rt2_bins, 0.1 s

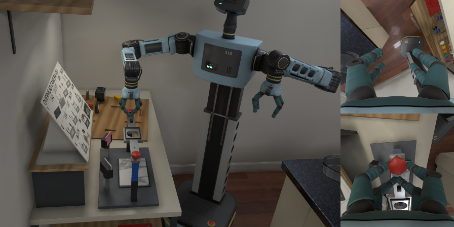R 479 -292 253, 0 0 -100, -55 83 0, 30, tips 18 -22 130, 19 24 131, -19 4 130, -19 -6 130. L 361 300 400, 0 0 -100, 0 -100 0, 60, tips 19 38 131, 19 -38 131, -19 -37 131, -19 38 131. Base. Camera 1647 449 978, -81 -37 -46, -45 89 9

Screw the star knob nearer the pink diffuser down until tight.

0 129 127 128 128 128 113 220 128 128 128 128 128 128 128 128 128 128 128 128 128 128 128 128 128 128 117 128 128 128 128 128 128 128 128 128 128 128 128 128 128 128
